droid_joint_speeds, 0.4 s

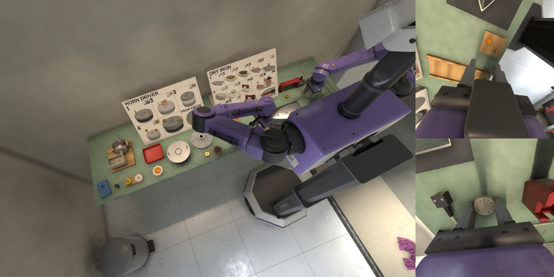R joints 96 64 42 111 59 57 -50, 394 -323 14, 0 0 -100, 100 -7 0, 44. L joints 82 39 66 129 -89 -85 35, 305 94 85, 0 0 -100, -100 -10 0, 40. Torso joints 840. Base. Camera -103 511 1108, 42 -11 -90, -42 -90 -9

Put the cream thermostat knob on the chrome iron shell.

[0.10, 0.06, -0.01, 0.07, 0.00, 0.09, -0.05, 0.64, 0.00, 0.00, 0.00, 0.00, 0.00, 0.00, 0.00, 0.58, 0.000, 0.000, 0.000, 0.000]
